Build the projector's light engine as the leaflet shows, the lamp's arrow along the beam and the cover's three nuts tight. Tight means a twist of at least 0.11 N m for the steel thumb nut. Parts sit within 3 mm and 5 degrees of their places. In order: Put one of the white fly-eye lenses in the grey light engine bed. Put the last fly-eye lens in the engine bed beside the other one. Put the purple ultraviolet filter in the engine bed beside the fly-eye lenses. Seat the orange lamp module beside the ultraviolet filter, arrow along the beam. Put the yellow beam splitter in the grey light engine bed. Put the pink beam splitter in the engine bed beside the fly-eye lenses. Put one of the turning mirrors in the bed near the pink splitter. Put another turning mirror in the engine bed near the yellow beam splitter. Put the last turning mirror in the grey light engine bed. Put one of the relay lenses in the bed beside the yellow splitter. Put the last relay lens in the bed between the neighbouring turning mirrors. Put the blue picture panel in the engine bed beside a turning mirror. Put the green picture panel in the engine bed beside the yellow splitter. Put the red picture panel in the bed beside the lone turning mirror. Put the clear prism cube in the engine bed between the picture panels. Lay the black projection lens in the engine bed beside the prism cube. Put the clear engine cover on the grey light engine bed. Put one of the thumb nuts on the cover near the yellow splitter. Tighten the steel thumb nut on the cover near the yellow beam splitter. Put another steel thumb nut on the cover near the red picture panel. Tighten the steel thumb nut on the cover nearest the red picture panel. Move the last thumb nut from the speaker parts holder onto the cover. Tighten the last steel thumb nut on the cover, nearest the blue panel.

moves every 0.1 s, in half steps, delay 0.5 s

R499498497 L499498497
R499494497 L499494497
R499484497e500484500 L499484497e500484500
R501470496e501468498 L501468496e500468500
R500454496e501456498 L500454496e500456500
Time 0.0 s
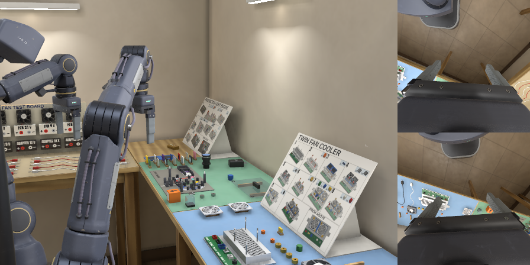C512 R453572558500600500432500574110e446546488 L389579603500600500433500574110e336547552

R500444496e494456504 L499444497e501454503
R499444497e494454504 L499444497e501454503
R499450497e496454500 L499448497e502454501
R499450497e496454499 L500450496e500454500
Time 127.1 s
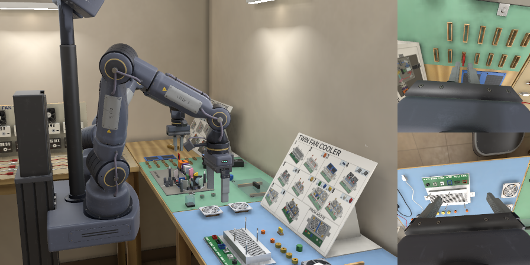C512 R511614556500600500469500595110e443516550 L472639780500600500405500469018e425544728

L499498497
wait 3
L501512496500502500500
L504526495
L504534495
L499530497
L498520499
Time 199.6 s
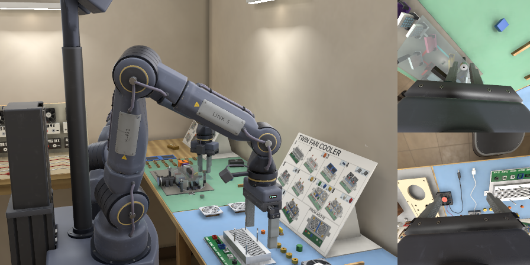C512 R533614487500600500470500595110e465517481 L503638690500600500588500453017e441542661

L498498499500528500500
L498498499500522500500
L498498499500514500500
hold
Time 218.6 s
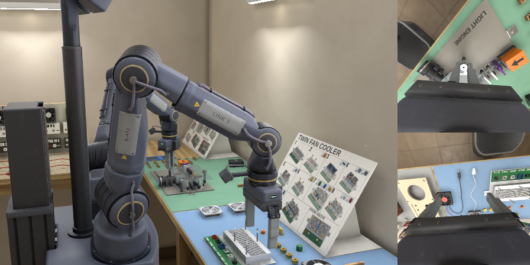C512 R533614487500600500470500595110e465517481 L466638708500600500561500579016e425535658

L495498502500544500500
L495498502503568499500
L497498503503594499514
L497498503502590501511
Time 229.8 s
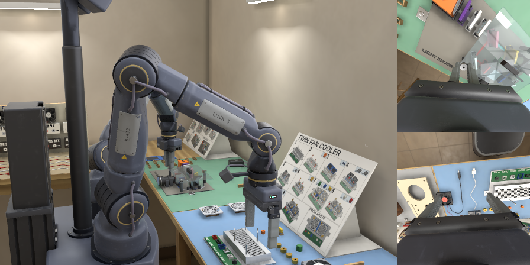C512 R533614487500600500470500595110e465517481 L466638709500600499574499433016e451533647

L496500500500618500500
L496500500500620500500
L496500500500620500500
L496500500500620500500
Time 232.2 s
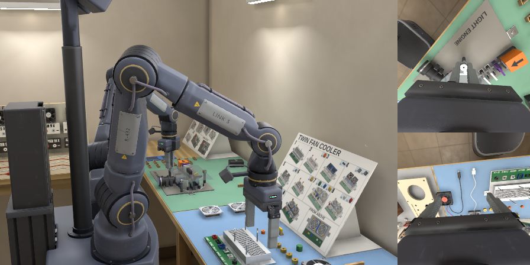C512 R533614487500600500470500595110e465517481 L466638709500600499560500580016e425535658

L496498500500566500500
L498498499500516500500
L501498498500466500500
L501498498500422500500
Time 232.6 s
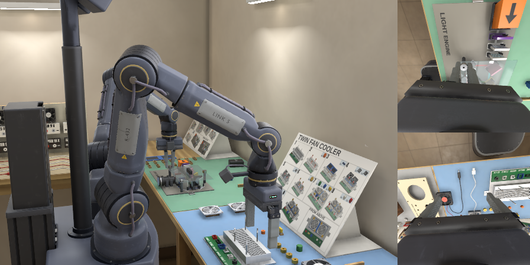C512 R533614487500600500470500595110e465516481 L466638709500600499600500508016e421536660

L499498497500394500500
L501498498502382501500
L499498497502380501500
L499498497500378500500
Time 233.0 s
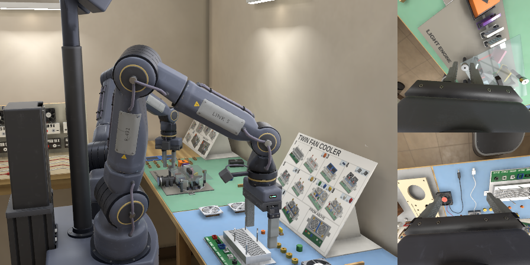C512 R533614487500600500470500595110e465516481 L465638709500600499598500481027e420537661

L498498499500380500500
L498498499500380500500
L498498499500380500500
L499498497500380500500e513498494
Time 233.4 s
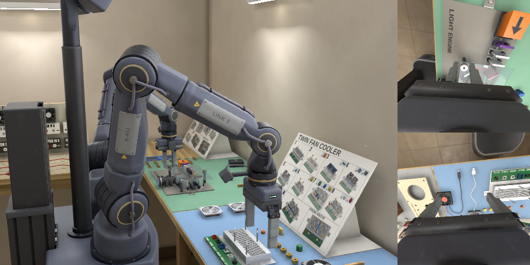C512 R533614487500600500470500595110e465516481 L465638709500600500583500556027e423535659

L501498498500382500500
L498498499500382500500
L498498499500380500500
L498498499500382500500
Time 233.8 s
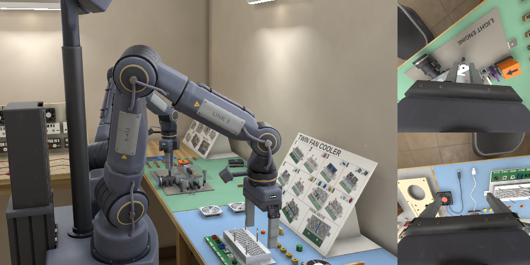C512 R533614487500600500470500595110e465516481 L465638709500600500523500597027e426534658

L499498497500380500500
L499498497500380500500
L499500497498380499500
L498500499500380500500
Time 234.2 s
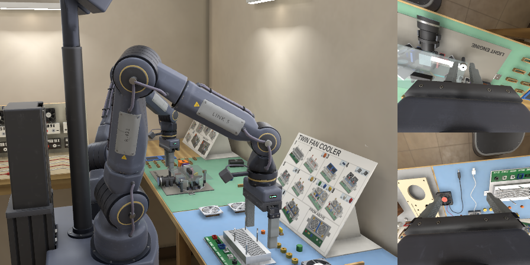C512 R533614487500600500470500595110e465517481 L465638709500600500443500582027e429534656

L498498499500380500500
L498498499500382500500
L498498499500380500500
L500498500500382500500
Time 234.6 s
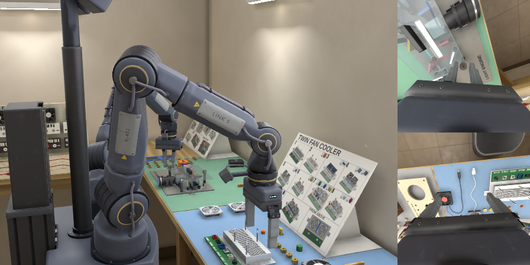C512 R533614487500600500470500595110e465517481 L465638709500600500401500512027e434533654

L501498498500380500500
L499498497500378500500
L499498497500386500473
L498498499500406500500
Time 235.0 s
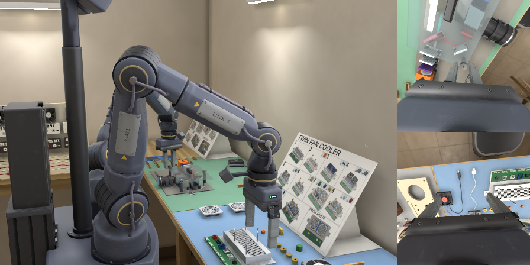C512 R533614487500600500470500595110e465517481 L465638709500600500426500433027e438532652

L498500499500428500500e512502496
L498498499500460500500
hold
L497498501
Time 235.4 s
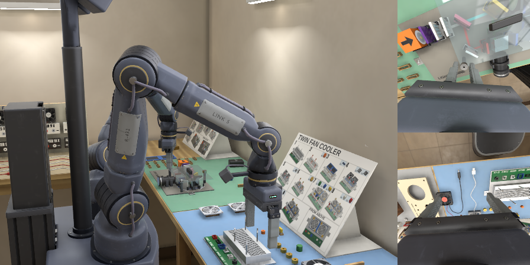C512 R533614487500600500470500595110e465517481 L465638709500600500510500401027e445533649

hold
hold
hold
L497498501502524501500
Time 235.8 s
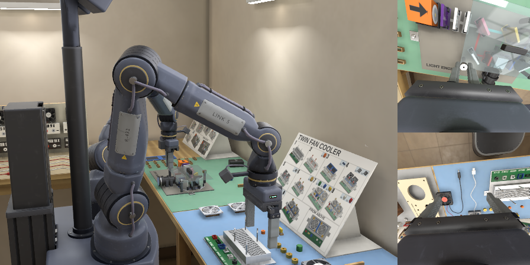C512 R533614487500600500470500595110e465517481 L465638708500600499542499409017e447533649

L497498501502550501500
L497498501500582500500
L497498501500606500500
L497498501501618498500
L498498499501620498500
L498498499501620498500
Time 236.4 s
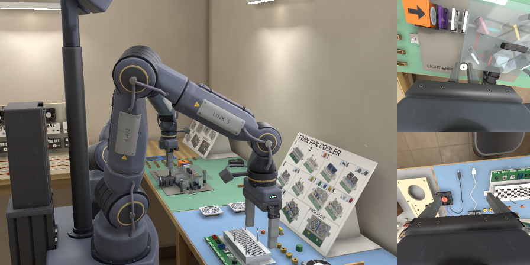C512 R533614487500600500470500595110e465517481 L465638709500600500527500404016e446533649

L498498499502622501500
L498498499500620500500
L498498499500620500500
L498498499500620500500
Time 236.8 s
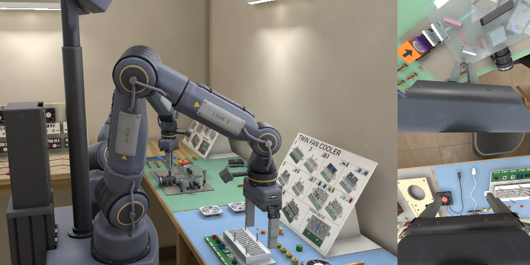C512 R533614487500600500470500595110e465517481 L465638709500600499462500408016e442532651

L496498499501620498500
L496498499501620498500
L496498499500618500500
L496498499500618500500
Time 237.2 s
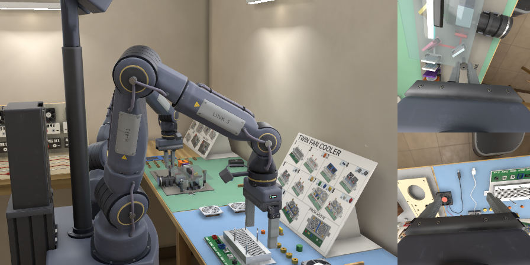C512 R533614487500600500470500595110e465517481 L466638709500600499405500469016e437533653

L496498499500618500500
L496498499500618500500
L496498500500620500500
L496498500502622501500
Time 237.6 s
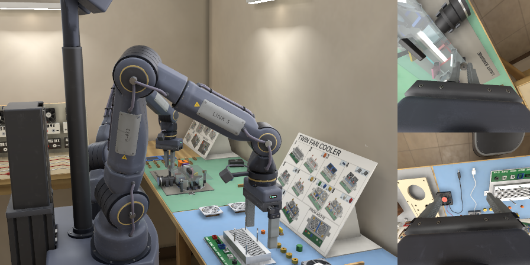C512 R533614487500600500470500595110e465517481 L466638709501600500414501550016e433533655

L496498500502618501500
L496498500500618500500
L496498500500618500500e476508512
L496498500500620500500
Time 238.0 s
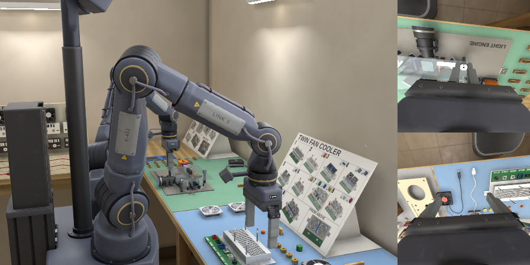C512 R533614487500600500470500595110e465517481 L466638709500600499480501598016e429534656

L496498500502620501500
L496498500503618499500
L496498500501614498514
L498498499500486500511
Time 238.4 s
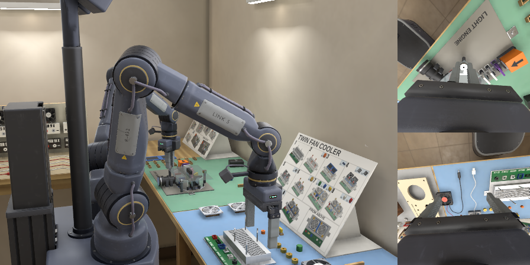C512 R533614487500600500470500595110e465517481 L466638708500600499568500573016e424535659

hold
hold
hold
hold
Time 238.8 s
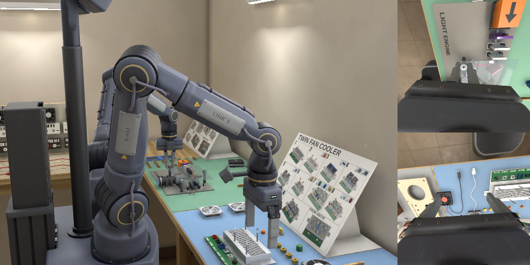C512 R533614487500600500470500595110e465516481 L466638708500600500600500509016e421536660

L501498498500500500473
L501498498502502501500
L499498497502516501500
L499498497500530500500
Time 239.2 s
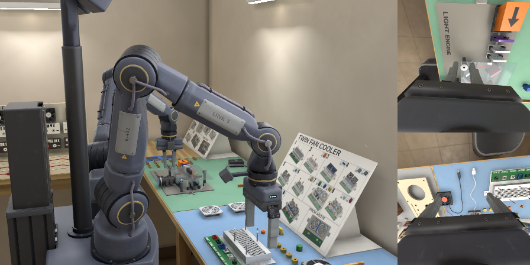C512 R533614487500600500470500595110e465516481 L465638709500600500597500525027e421536660

L499498497500534500500
L499498497500532500500
L499498497500528500500
L499498497500522500500
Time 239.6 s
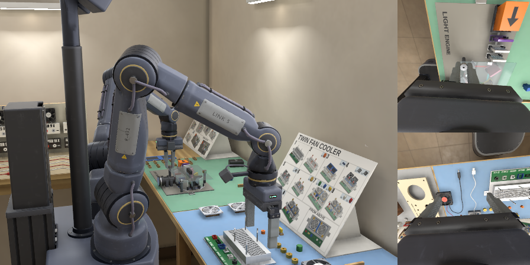C512 R533614487500600500470500595110e465516481 L466638709500600500598500521016e422536660

L499498497500514500500
hold
hold
hold
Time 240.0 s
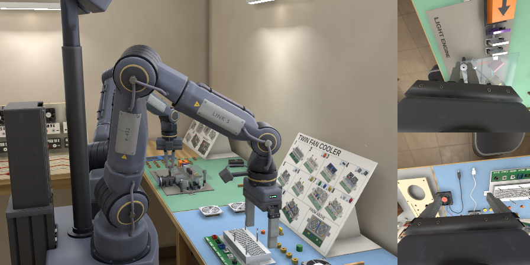C512 R533614487500600500470500595110e465516481 L466638709500600500600500502016e421536660

hold
hold
hold
L500498496
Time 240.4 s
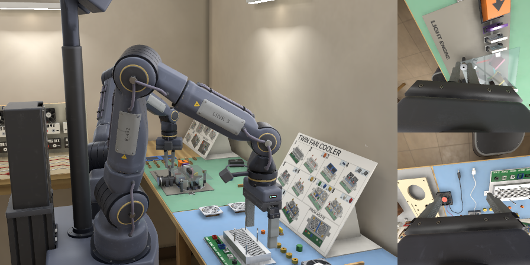C512 R533614487500600500470500595110e465516481 L466638709500600500600500494016e420537661

hold
hold
L500498496498510499500
L500498496498520499500
L499498497500500500500
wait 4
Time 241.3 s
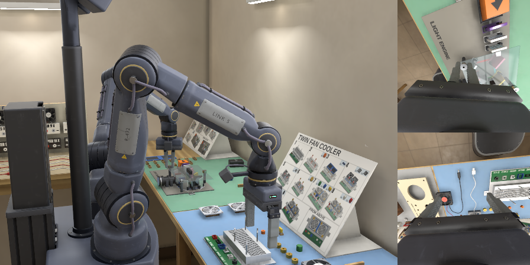C512 R533614487500600500470500595110e465516481 L466638709500600500600500491016e420537661

R501500496500500500460 L498498499500500500514
R514500490500500500460 L498498499500500500511
R535502481500502500460 L498496499
R568506466500504500500 L499480497
R599508451500506500500 L499460497
R615508442501506498460 L501432498
